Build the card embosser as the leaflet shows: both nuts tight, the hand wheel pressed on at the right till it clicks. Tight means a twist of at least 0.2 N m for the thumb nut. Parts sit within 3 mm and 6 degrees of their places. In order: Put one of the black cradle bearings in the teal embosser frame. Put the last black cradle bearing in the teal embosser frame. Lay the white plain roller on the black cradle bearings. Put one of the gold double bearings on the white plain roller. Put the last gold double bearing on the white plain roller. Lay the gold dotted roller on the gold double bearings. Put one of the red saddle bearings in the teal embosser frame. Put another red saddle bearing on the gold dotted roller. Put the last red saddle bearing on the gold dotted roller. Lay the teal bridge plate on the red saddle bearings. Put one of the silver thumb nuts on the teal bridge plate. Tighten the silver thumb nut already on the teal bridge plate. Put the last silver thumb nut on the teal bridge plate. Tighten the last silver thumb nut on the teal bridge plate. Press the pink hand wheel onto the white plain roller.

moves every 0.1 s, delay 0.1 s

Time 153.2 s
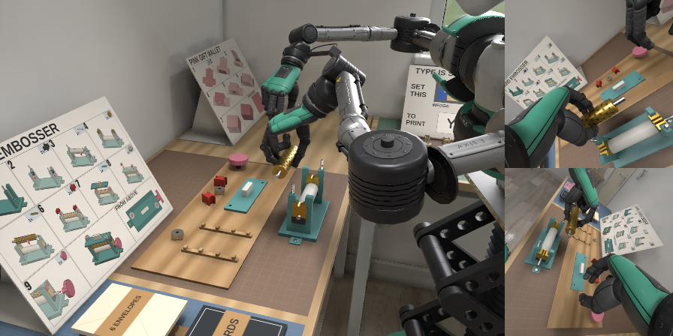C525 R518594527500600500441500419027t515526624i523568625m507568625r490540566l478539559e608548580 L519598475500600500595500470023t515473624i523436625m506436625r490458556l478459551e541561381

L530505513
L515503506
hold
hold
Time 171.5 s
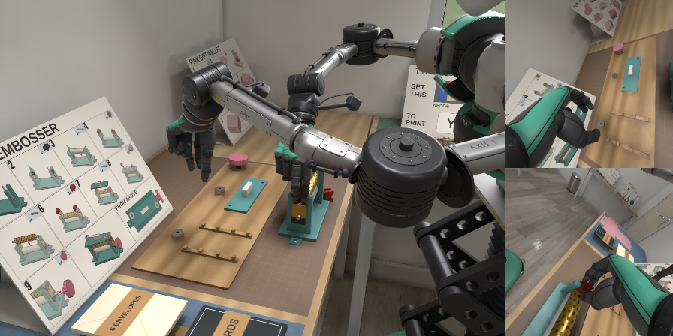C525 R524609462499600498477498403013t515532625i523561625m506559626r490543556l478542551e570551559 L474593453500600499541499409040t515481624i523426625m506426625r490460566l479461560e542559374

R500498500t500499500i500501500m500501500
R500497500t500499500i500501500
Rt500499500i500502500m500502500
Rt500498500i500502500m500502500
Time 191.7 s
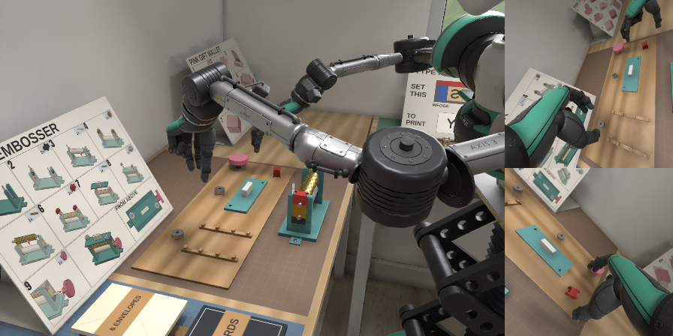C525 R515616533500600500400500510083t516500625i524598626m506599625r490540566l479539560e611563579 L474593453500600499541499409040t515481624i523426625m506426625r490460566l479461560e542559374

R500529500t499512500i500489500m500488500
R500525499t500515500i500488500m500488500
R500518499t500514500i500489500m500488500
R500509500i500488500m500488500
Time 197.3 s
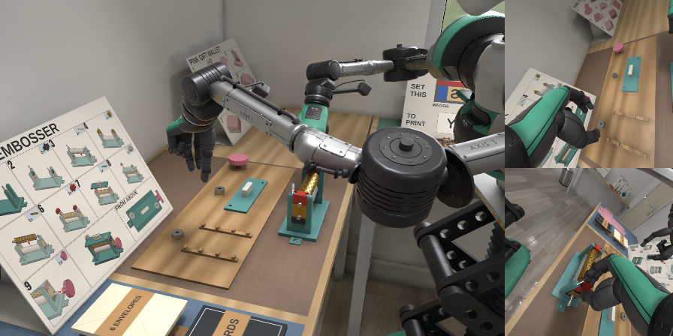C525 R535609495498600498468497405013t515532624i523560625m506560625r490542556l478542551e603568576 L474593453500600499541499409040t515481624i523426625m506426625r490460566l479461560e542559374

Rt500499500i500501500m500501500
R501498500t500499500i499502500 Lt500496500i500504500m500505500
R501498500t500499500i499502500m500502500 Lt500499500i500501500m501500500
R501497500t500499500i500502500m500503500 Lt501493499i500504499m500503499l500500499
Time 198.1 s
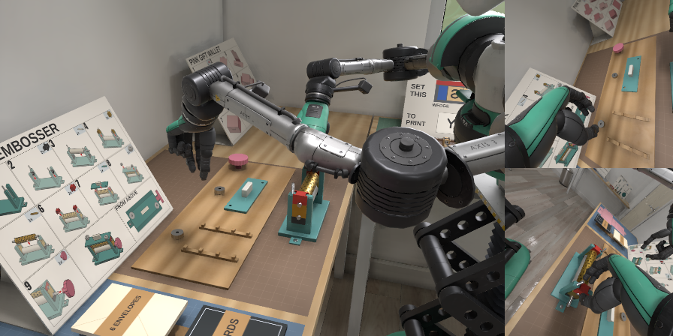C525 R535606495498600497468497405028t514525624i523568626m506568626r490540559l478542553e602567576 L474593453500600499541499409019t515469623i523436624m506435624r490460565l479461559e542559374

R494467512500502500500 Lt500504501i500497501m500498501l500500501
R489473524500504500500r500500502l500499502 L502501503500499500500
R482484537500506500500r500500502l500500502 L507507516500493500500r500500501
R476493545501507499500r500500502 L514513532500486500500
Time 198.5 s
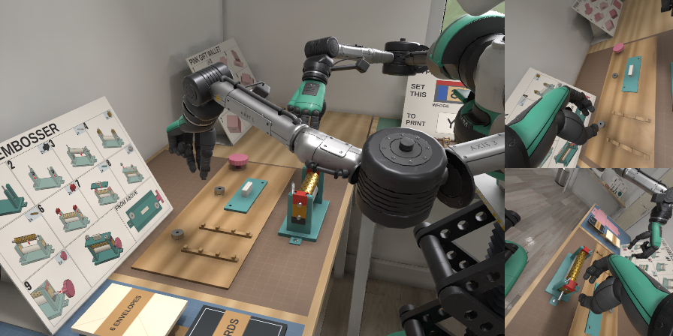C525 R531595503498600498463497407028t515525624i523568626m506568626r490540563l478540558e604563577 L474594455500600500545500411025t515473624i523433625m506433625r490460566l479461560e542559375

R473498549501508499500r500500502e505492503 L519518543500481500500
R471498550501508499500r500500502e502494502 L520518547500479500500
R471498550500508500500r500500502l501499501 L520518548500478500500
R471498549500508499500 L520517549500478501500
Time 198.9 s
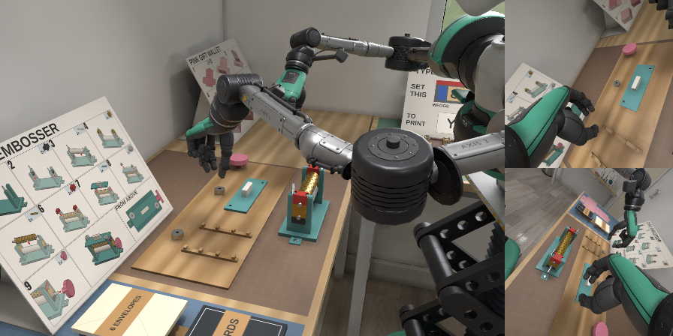C525 R520595523499600498453498412028t515525624i523568626m506568626r490540565l479540559e605561578 L482602473501600499568499426025t515473624i523433625m506433625r490460566l479461560e540561381

R472497549501508499500 L520519549500478501500
R473497548501507500500 L521519549500478500500
R475497546501507500500 L520519548501478500500e499504547
R477497540501506500500 L520519546500479500500e502504550
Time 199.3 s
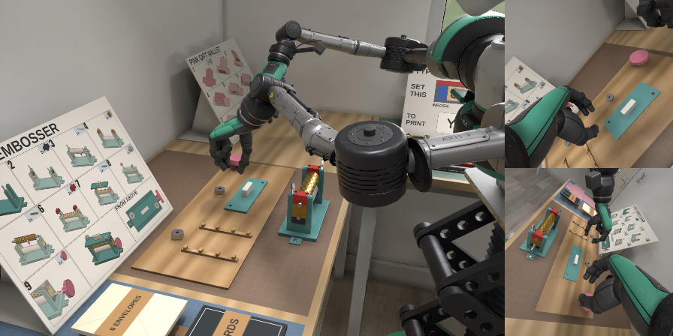C525 R509594543500600498444498417028t515525624i523569626m506568626r490540566l479539560e600562576 L490609492501600500587499450025t515473624i523433625m506433625r490460566l479461560e539563398

R485498525501504500500 L517522538500482501500e505506545
L514524529500486501500
L507516515500492501500
R501499499
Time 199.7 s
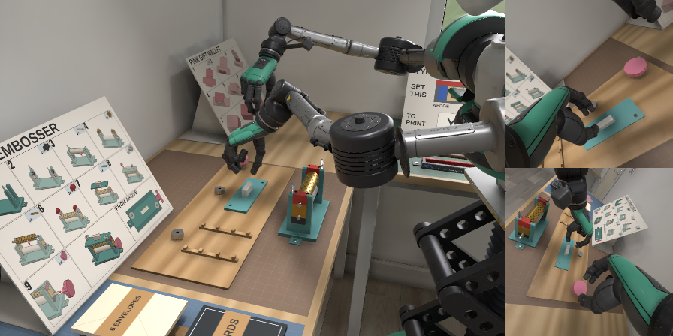C525 R505593549500600499441499419028t515525624i523569626m506568626r490540566l479539560e598563575 L496618505500600499595500468025t515473624i523433625m506433625r490460566l479461560e541566413

hold
hold
L500500500
L500507500500500499500
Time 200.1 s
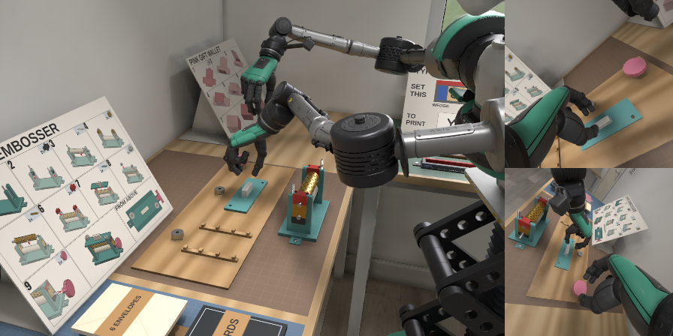C525 R505593549500600499441499419028t515525624i523569626m506568626r490540566l479539560e598563575 L496618505500600499595500468025t515473624i523433625m506433625r490460566l479461560e542566413

L500520500501500499500
L500528500501500499500
L500527499
L500517499
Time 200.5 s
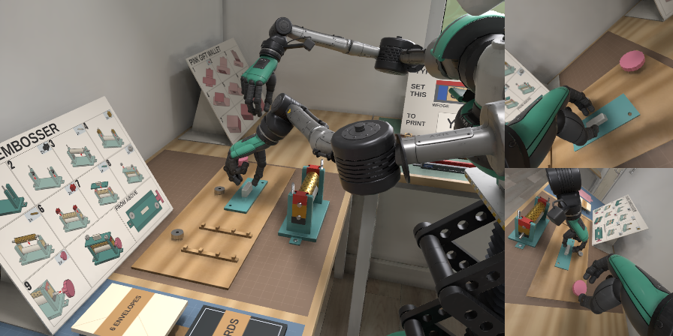C525 R505593549500600499441499419028t515525624i523569626m506568626r490540566l479539560e598563575 L495627505501600500595499468025t515473624i523433625m506433625r490460566l479461560e543570414

L500508500
hold
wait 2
Lt500496500i500505500m500505500
hold
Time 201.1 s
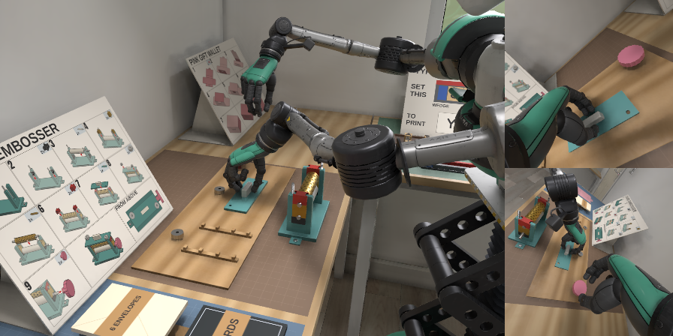C525 R505593549500600499441499419028t515525624i523569626m506568626r490540566l479539560e598563575 L495629505501600500595499468025t515473624i523433625m506433625r490460566l479461560e543571414

hold
Lt500497500i500505500m500505500
Lt500497500i500505500m500505500
Li500505500
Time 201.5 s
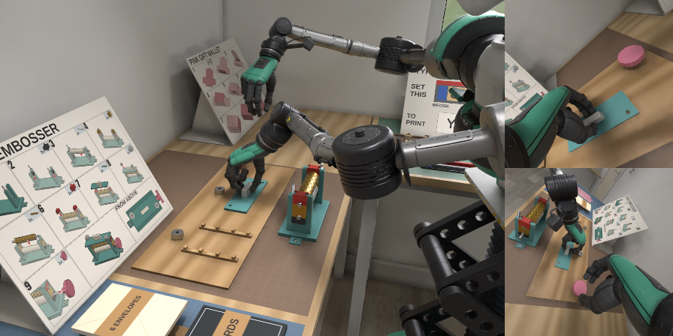C525 R505593549500600499441499419028t515525624i523569626m506568626r490540566l479539560e598563575 L495629505501600500595499468016t515469624i523438625m506438625r490460566l479461560e543571414

Lt500502500i500505500m500505500
Lt499500500i500502500m500501500
Lt500489497i499505498m500504498r500500499l500500499
Lt502477492i498508496m499508495r500500497l501500497
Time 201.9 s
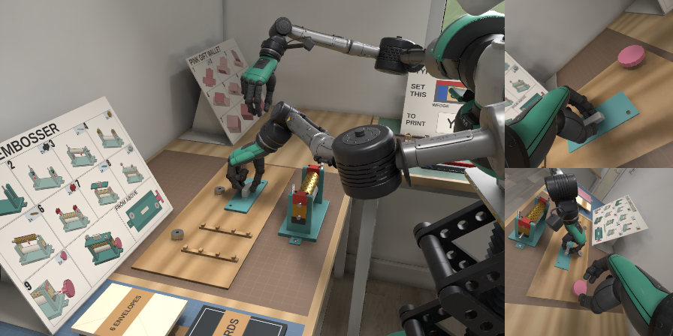C525 R505593549500600499441499419028t515525624i523569626m506568626r490540566l479539560e598563575 L495629505501600500595499468012t515470624i524443626m506443626r490460566l479461560e543571414

Lt503470488i498512494m499512493
Lt503473489r500500497
Li498513495r500500497l501500497
hold
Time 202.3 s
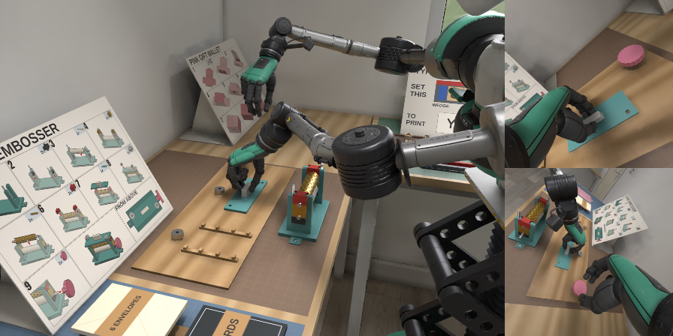C525 R505593549500600499441499419028t515525624i523569626m506568626r490540566l479539560e598563575 L495629505501600500595499468008t515466624i524443625m506443625r490460563l479461557e543571414

Lr500500497
Lr500499497l500500498
L501498499
L501496500
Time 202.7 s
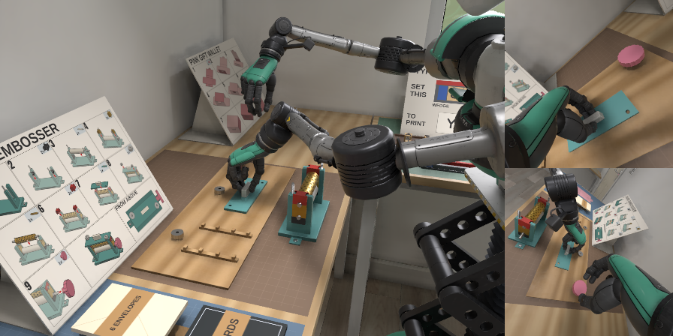C525 R505593549500600499441499419028t515525624i523569626m506568626r490540566l479539560e598563575 L495629505501600500595499468008t515466624i524443625m506443625r490460559l479461554e543571414

L501491500r500499498l500499498
L500485501
L501477500e496488498
L502467500r500499499l500499499e494483497
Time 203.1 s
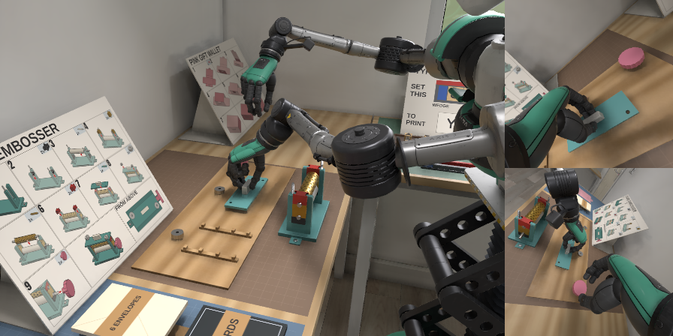C525 R505593549500600499441499419028t515525624i523569626m506568626r490540566l479539560e598563575 L495626505501600500595499468008t515466624i524443625m506443625r490459557l479460552e543570414

L507460496
L515457489
L524459482t504474489r499499499l500499500
L531461477500499500500
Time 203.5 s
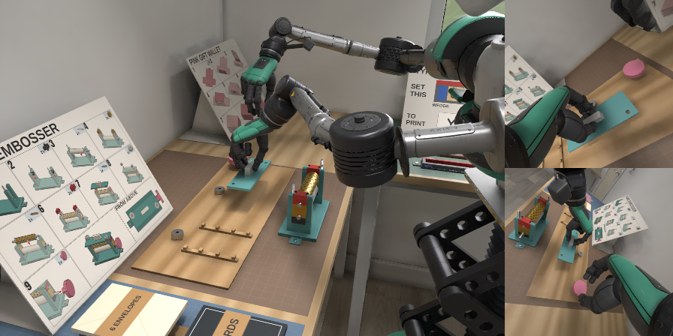C525 R505593549500600499441499419028t515525624i523569626m506568626r490540566l479539560e598563575 L498612503501600501595499468008t515466624i524443625m506443625r490458557l478459551e540564410

L536465474e496487472
L539470471e497488472
L541478469e499493472
L543490467499499499500e501500472
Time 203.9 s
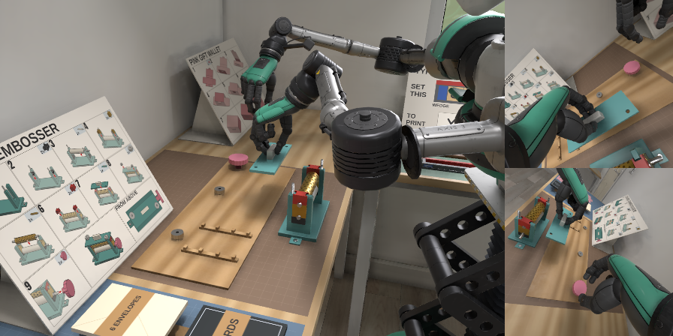C525 R505593549500600499441499419028t515525624i523569626m506568626r490540566l479539560e598563575 L514597491500600501595500469008t516466624i524443625m506443625r489457556l478458551e538559396

L540499469e503503475
L535505474e503505479
L524506483
L512504492
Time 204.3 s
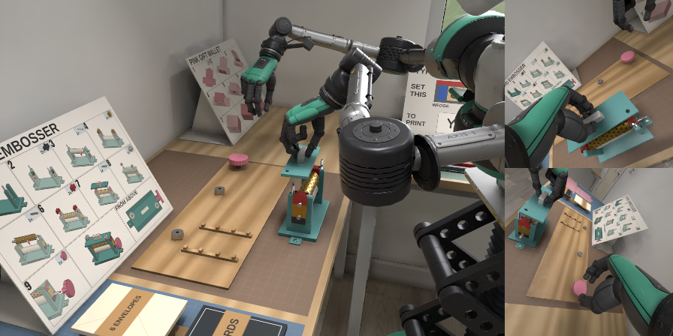C525 R505593549500600499441499419028t515525624i523569626m506568626r490540566l479539560e598563575 L529596480500600501595500470008t516466624i524443625m506443625r489457556l478458551e539561387

hold
L501500500
hold
hold
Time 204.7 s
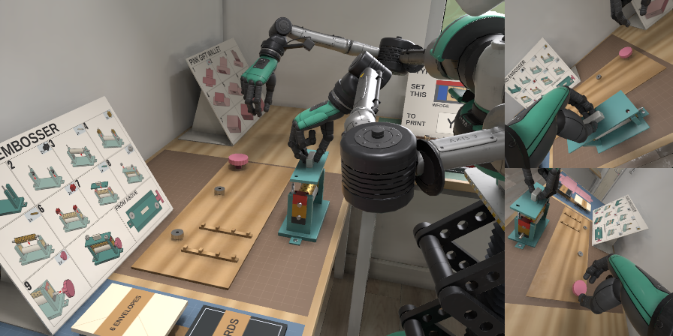C525 R505593549500600499441499419028t515525624i523569626m506568626r490540566l479539560e598563575 L530597479501600500595499470008t516466624i524443625m506443625r489457556l478458551e539561387

hold
L499501500501502500500
L498502501502503501500
L497502501
L498502500
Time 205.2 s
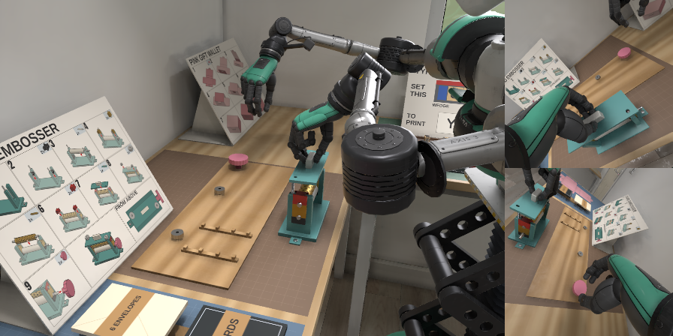C525 R505593549500600499441499419028t515525624i523569626m506568626r490540566l479539560e598563575 L530598479500600502595501468008t516466624i524443625m506443625r489457556l478458551e540562385

L499505500t502474490i497514494m499512495
L501508500
L501506500
hold
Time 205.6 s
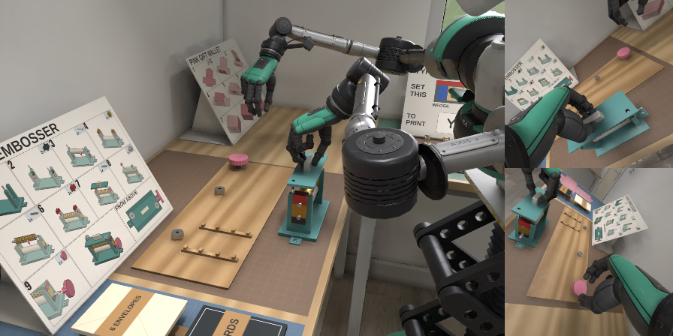C525 R505593549500600499441499419028t515525624i523569626m506568626r490540566l479539560e598563575 L529600479500600502595501468008t515466624i523443625m505443625r489457556l478458551e540563385

hold
L500504500
L500508500
L500511500
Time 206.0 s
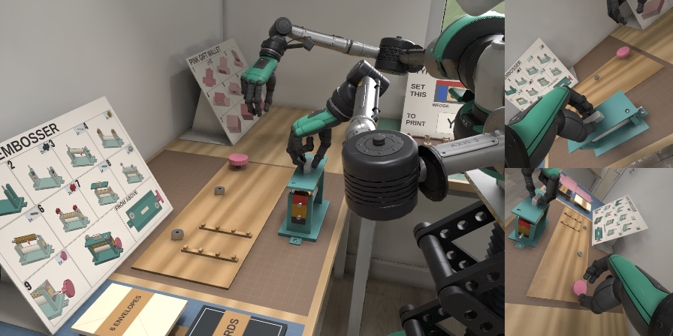C525 R505593549500600499441499419028t515525624i523569626m506568626r490540566l479539560e598563575 L529601479500600502595501468008t515466624i523443625m505443625r489457556l478458551e540563385

L499509500
L500506501
hold
hold
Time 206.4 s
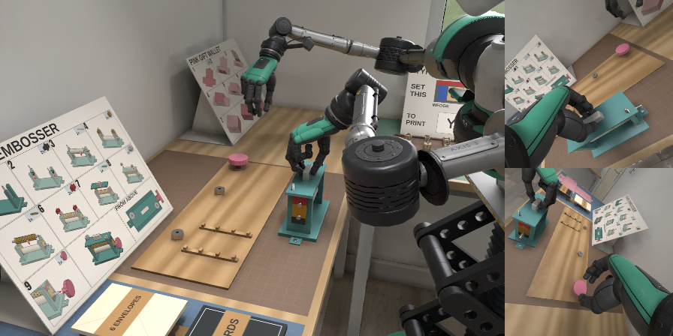C525 R505593549500600499441499419028t515525624i523569626m506568626r490540566l479539560e598563575 L529605479500600502595501468005t515464624i523444625m505444625r489457556l478458551e541565385

L500500500t503474489i498514495m500513494
hold
Lt501487496i499507498m500506497
Lt500499500i500500499m501500500
Lt500501500i500499500m500499500
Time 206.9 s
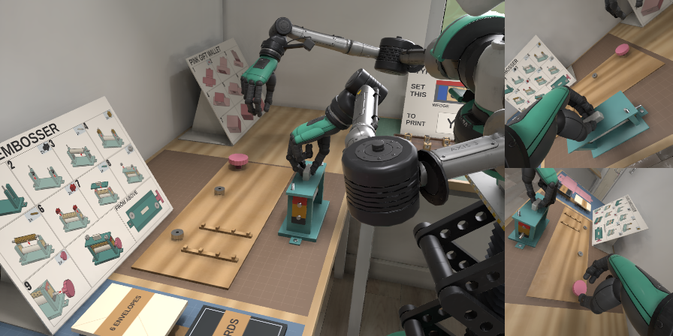C525 R505593549500600499441499419028t515525624i523569626m506568626r490540566l479539560e598563575 L529605480500600502595501468003t515463624i523445625m505445625r489457556l478458551e541565385

L500500500t500502500i500497500m500497500r500500501
L500499500t500503500i500497500m500496500
L500498500t500503500i500496500m500495500
Lt500509500i500490500m500490500r500502504l500502504
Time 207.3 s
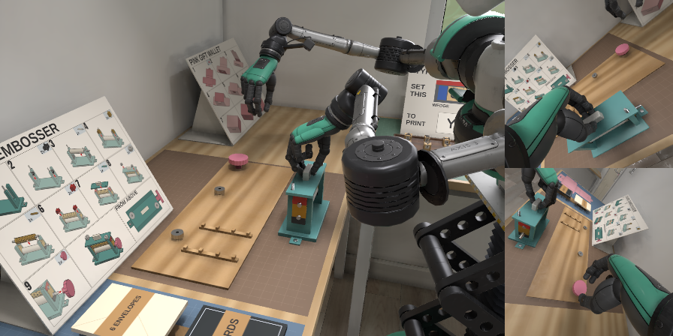C525 R505593549500600499441499419028t515525624i523569626m506568626r490540566l479539560e598563575 L529605479500600502595501468009t515466624i523442625m505442625r489457557l478458551e541565385

L500498500t500511500i501487500m501487500r501502506l500501504
L498490499500501500500r501502507l500501504
L494476498500502500500t500506501i501494501r500501505l500501504e498487497
L481473494500505500500i500497501r500500503l501501504e499484489
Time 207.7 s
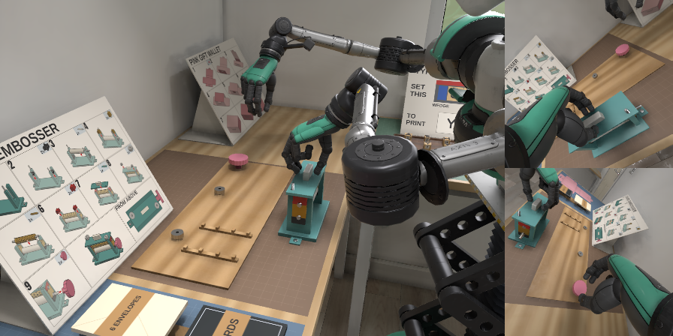C525 R505593549500600499441499419028t515525624i523569626m506568626r490540566l479539560e598563575 L529604479500600502594501467031t515476624i523431625m506430625r490459562l478459555e540565385

L464484488500510500500r500500502l501501503e503489479
L451497483500513500500e506496473
L447502482500514500500
L447506483500515500500l500500501
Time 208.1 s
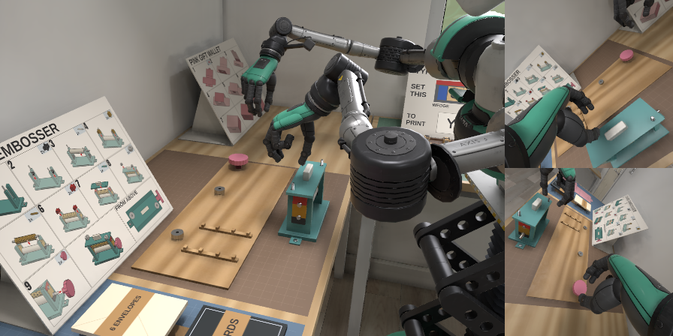C525 R505593549500600499441499419028t515525624i523569626m506568626r490540566l479539560e598563575 L514597475500600501589500454036t515479625i523428626m506428625r490460566l479461559e542560376

L447510483500515500500
L448515482500514501500
L449519483500514501500
L450522484500514500500
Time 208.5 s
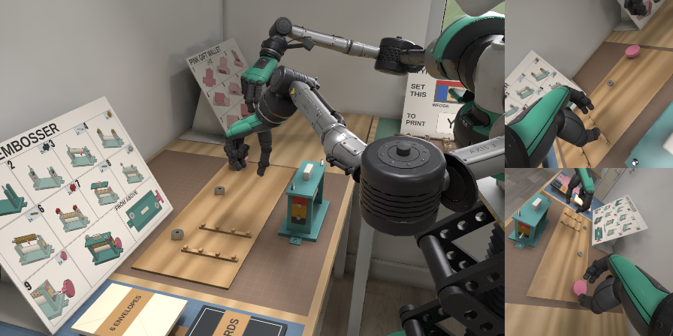C525 R505593549500600499441499419028t515525624i523569626m506568626r490540566l479539560e598563575 L493601468501600500578500437036t515479625i523428626m506428625r490460566l479461560e543562373

L449523484500514500500e498505511
L449523483500514501500e496505517
L448523483500514501500e495506526
L455525484500512501500
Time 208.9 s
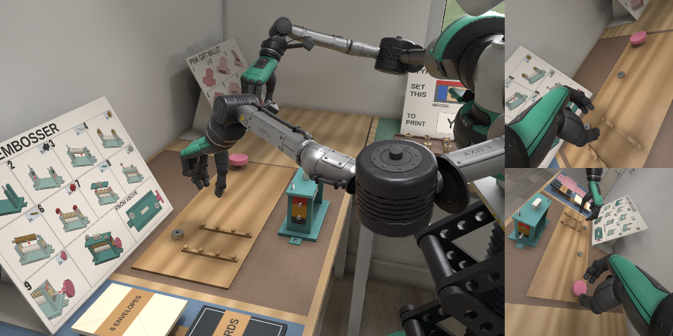C525 R505593549500600499441499419028t515525624i523569626m506568626r490540566l479539560e598563575 L472610462501600500564499423036t515479625i523428626m506428625r490460566l479461560e541564380

L464528487500510501500
L478525491500507501500
L490514496
hold
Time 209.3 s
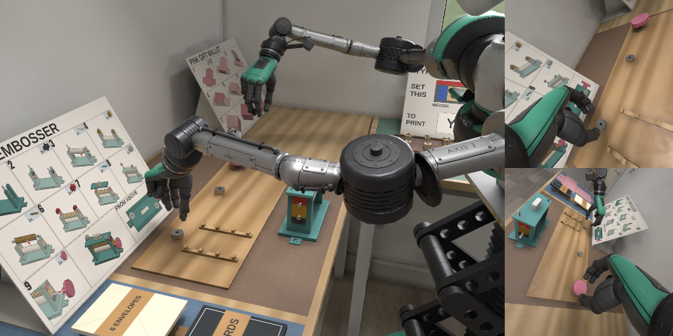C525 R505593549500600499441499419028t515525624i523569626m506568626r490540566l479539560e598563575 L459620457501600500554499416036t515479625i523428626m506428625r490460566l479461560e540567390

hold
hold
hold
hold
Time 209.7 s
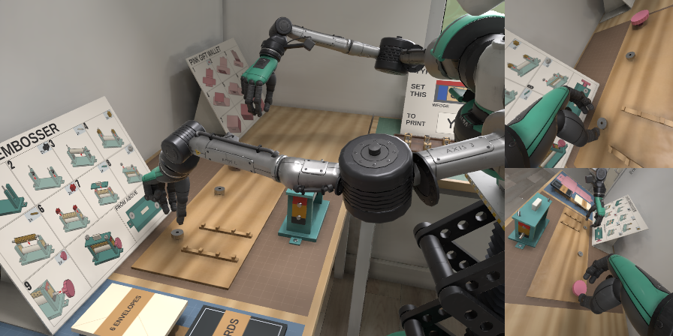C525 R505593549500600499441499419028t515525624i523569626m506568626r490540566l479539560e598563575 L459620457501600500554500416036t515479625i523428626m506428625r490460566l479461560e540567390

L501514500
L502527500
L502531501
L500523501
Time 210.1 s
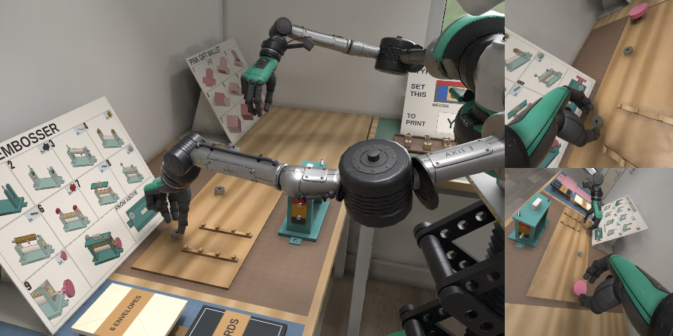C525 R505593549500600499441499419028t515525624i523569626m506568626r490540566l479539560e598563575 L460628457501600500554499416036t515479625i523428626m506428625r490460566l479461560e541571392

L500513500
hold
hold
hold
hold
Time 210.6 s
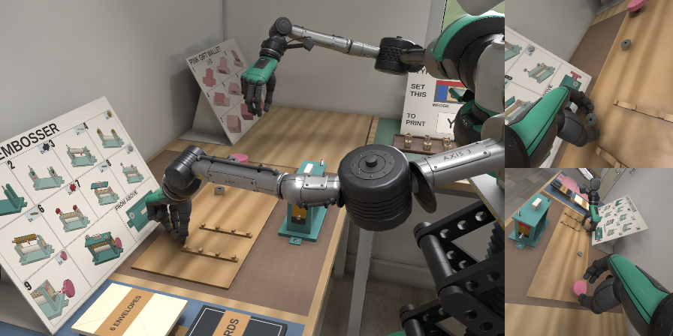C525 R505593549500600499441499419028t515525624i523569626m506568626r490540566l479539560e598563575 L460632457501600500554499416036t515479625i523428626m506428625r490460566l479461560e542572393

Lt500494500i500506500m500504501
hold
Lt500494500i500506500m500505500
Lt500494500i500506500m500506500
Lt500494500i500506500m500506500
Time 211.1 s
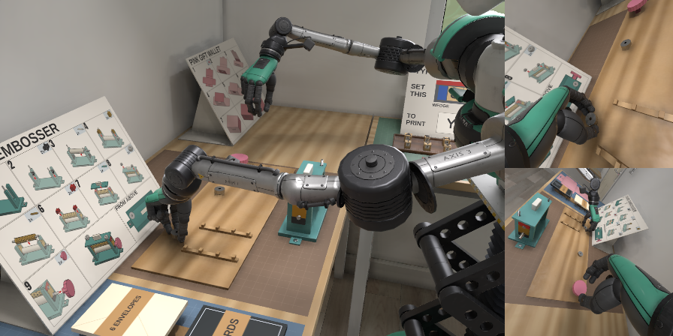C525 R505593549500600499441499419028t515525624i523569626m506568626r490540566l479539560e598563575 L460632457501600500554499416023t515472625i523434626m506433625r490460566l479461560e542572393

Lt500497500i500506500m500505500
Lt500495499i500504499m500502499
Lt501486495i499506497m500505497r500500498l500500498
Lt502478492i498509496m500508496r500500497
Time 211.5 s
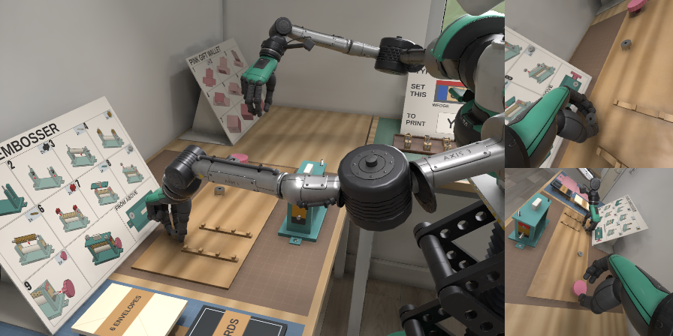C525 R505593549500600499441499419028t515525624i523569626m506568626r490540566l479539560e598563575 L460632457501600500554499416020t515471625i524437626m506436626r490460565l479461559e542572393

Lt503476491i498511496m500510495l500500497
Lt502478493m500510496r500500497
Lt502480493i498512496r500500497l501500498
Lt501483495i498511497m500508497l501499498
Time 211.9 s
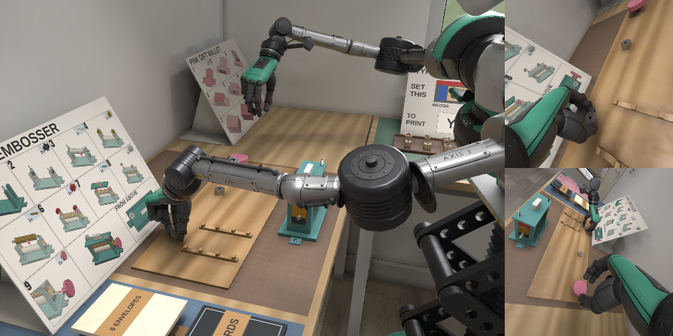C525 R505593549500600499441499419028t515525624i523569626m506568626r490540566l479539560e598563575 L460632457501600500554499416018t515469624i524436625m506436625r490460562l479461557e542572393

Lt501486496i499509498m500507498r500500497l501499498
L500498500l500500498
L501495501r500499497l500500498
L501487501i498509497l500500498
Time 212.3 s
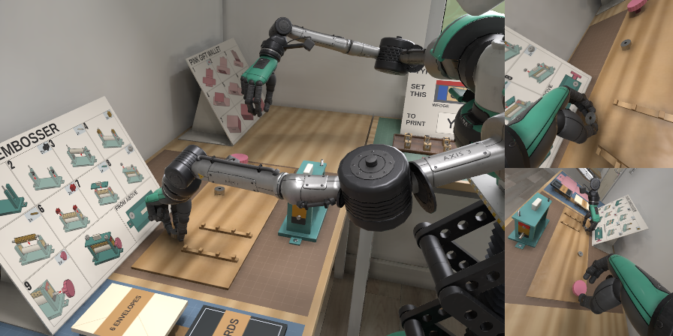C525 R505593549500600499441499419028t515525624i523569626m506568626r490540566l479539560e598563575 L460631457501600500554499416018t515470624i524437626m506436625r490459559l479460554e542572393

L501476501
L503465502500499500500r499499498l500499498e497484486
L510459504500496500500e497482480
L522462510499491500500t501484495m500507497
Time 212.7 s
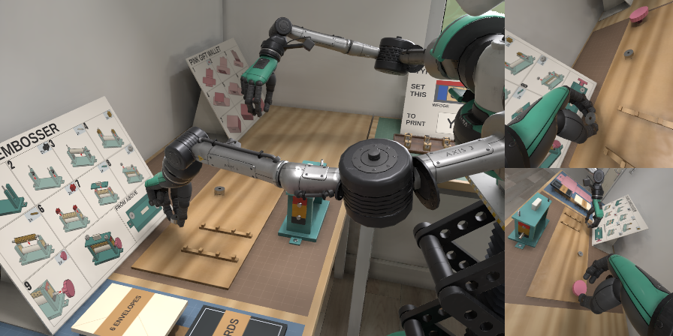C525 R505593549500600499441499419028t515525624i523569626m506568626r490540566l479539560e598563575 L461621458500600500555500416018t515470624i524437626m506436625r490458557l479459552e541569390

L536469516500487500500t501481494i498510497m499508496r500499499l500499499
L546477521500484500500t502479493i498511496m499509496
L548481522500482499500t502478493i498512496
L548481523500481499500r500499500
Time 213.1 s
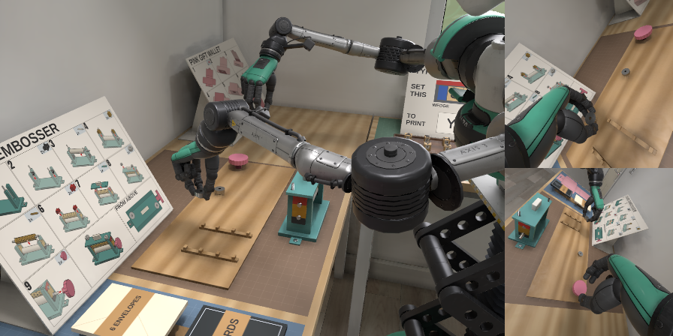C525 R505593549500600499441499419028t515525624i523569626m506568626r490540566l479539560e598563575 L477609465500600499572500430018t515470624i524437625m505437625r490457556l478458551e542563378

L548482524500481499500
L548483524500482500500e496491508
L547482524500482500500
L547483525500481499500
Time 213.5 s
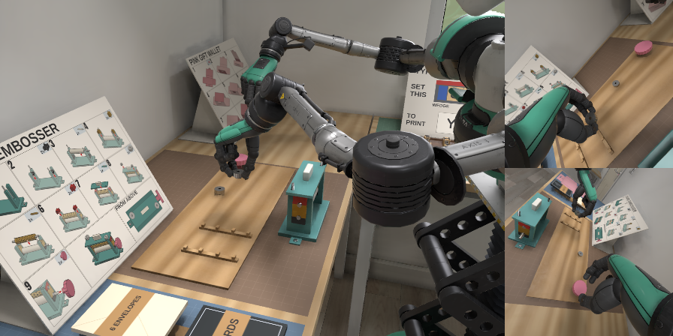C525 R505593549500600499441499419028t515525624i523569626m506568626r490540566l479539560e598563575 L496602474500600500587500451017t515469624i524437625m505437625r490457556l478458551e541560379

L549486526499481499500
L550491527499481499500
L551496526499481499500e495497541
L552499526499480499500e497499546
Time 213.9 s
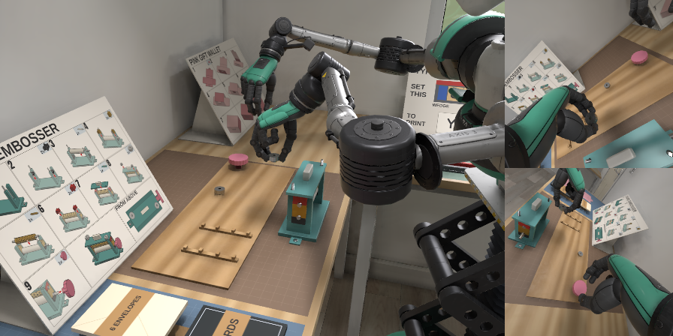C525 R505593549500600499441499419028t515525624i523569626m506568626r490540566l479539560e598563575 L516598484500600500597500476017t515469624i524437625m505437625r490457556l478458551e539559392

L553500526499480499500e499493549
L550503523499482499500e501485547
L542505519499485500500e502478540
L528506512499490500500e503482528
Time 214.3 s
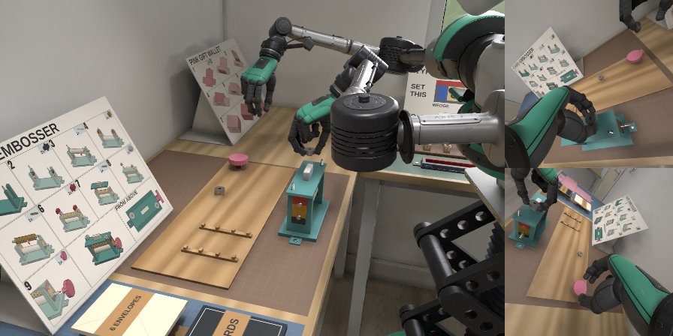C525 R505593549500600499441499419028t515525624i523569626m506568626r490540566l479539560e598563575 L535599493500600500600500500017t515469624i524437625m505437625r490457556l478458551e539554410

L513503506e502491514
L503500501500499499500t501479492e501497504
hold
hold
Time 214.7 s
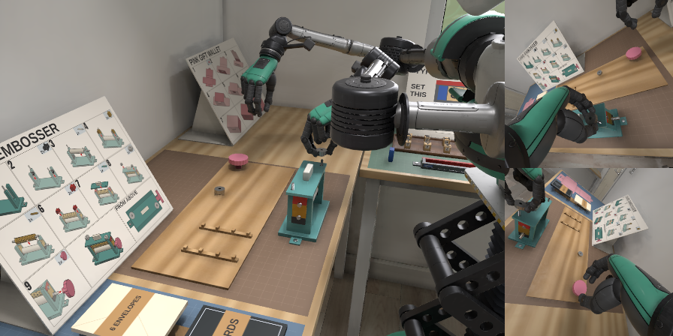C525 R505593549500600499441499419028t515525624i523569626m506568626r490540566l479539560e598563575 L539600494501600500600499505017t515469624i524437625m505437625r490457556l478458551e539551413

L502500500501500501500e500497500
L504501500503500503500e500493499
L504502499e500491499
L502502499e500492500
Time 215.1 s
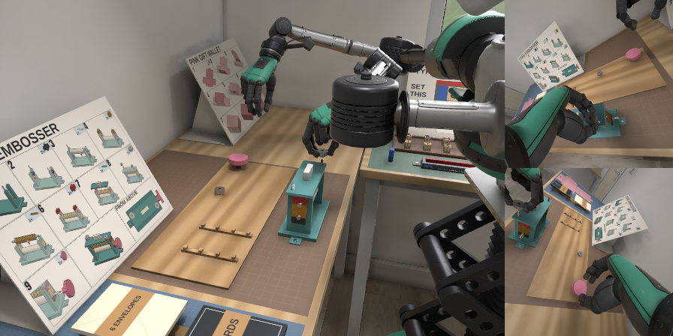C525 R505593549500600499441499419028t515525624i523569626m506568626r490540566l479539560e598563575 L539600494498600502600502504017t515469624i524437625m505437625r490457556l478458551e539550413

L500504500e500496501
L500505501
L500506501
L501506500
